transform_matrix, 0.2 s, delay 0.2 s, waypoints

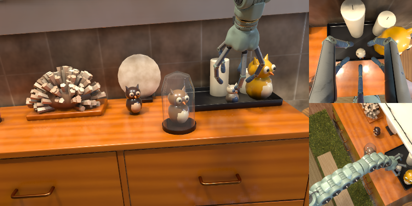R 599 -518 918, 31 -35 -88, -91 14 -38, 77, tips 0 -45 191, 43 -14 191, 26 36 192, -26 36 191, -43 -14 192. Camera 222 229 1152, 67 -65 -36, -72 -69 -7
matrix: -0.259 -0.913 0.315 0.599 -0.926 0.142 -0.349 -0.518 0.274 -0.382 -0.883 0.918; gripper: 0.077; thumb: 0.000 -0.045 0.191; index: 0.043 -0.014 0.191; middle: 0.026 0.036 0.192; ring: -0.026 0.036 0.191; little: -0.043 -0.014 0.192

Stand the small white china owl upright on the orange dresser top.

matrix: -0.255 -0.914 0.315 0.600 -0.927 0.138 -0.349 -0.520 0.275 -0.381 -0.883 0.907; gripper: 0.078; thumb: 0.000 -0.046 0.191; index: 0.042 -0.014 0.191; middle: 0.027 0.036 0.192
